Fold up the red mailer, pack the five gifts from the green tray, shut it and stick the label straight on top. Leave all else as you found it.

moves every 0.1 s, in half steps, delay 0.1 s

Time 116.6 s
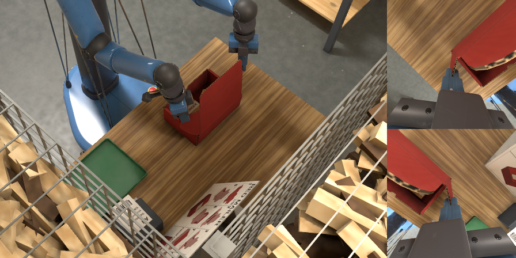C561 R506884476525597495514491401002e434856525 L552884528508597476401509505002e503855600

R498502516500534494500 L486502502494464502500
R500502514502534494500 L486502500494466502500
R500502514502536494500 L486502500494466502500
R502502514502536494500 L484502500494464502500
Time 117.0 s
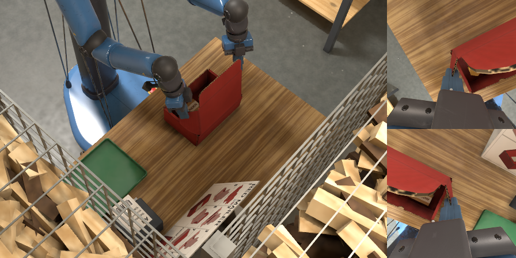C561 R506884480527596489487492401002e431858530 L549885528514596475403508477002e498857603

R502502514502536494500 L484502500494464502500
R502502514500536494500 L484502500492466502500
R502502514500536492500 L484502498492466502500
R500502514500536492500 L484504498492466502500
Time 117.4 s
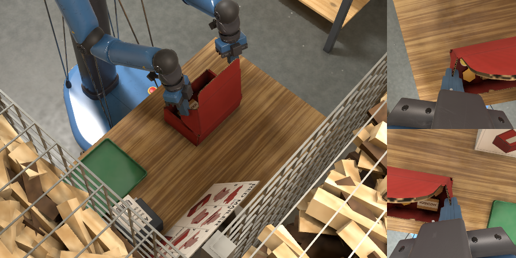C561 R506885483528594482460494408002e428859533 L545885527520595474412506452002e495858605

R502502514502534492500 L486504498492464502500
R504504514502534490500 L486504498490464502500
R502506516498534488500 L484506500488466500500
R498508516496532486500 L482506502484470498500
